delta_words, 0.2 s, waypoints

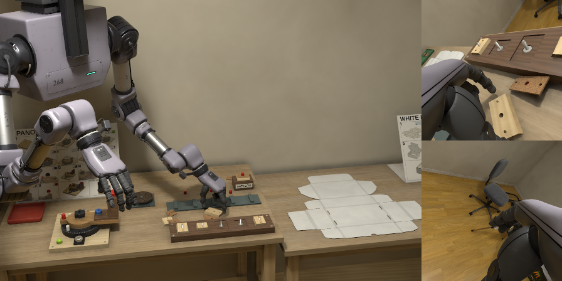R -254 637 1182, 0 100 0, 76 0 -65, 96, tips 15 -12 123, 26 105 124, 5 106 125, -16 106 122, -40 102 103. L -9 1012 1771, 1 100 -1, -90 2 43, 49, tips 15 -3 125, 24 -90 126, 5 -43 74, -11 -40 66, -27 -37 60. Base. Camera 1879, -1 38 92, 100 2 0

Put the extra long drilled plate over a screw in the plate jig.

R right 0 L down 9 close 1t500500500i499500500m500500499r500500500l500500500 B500500500
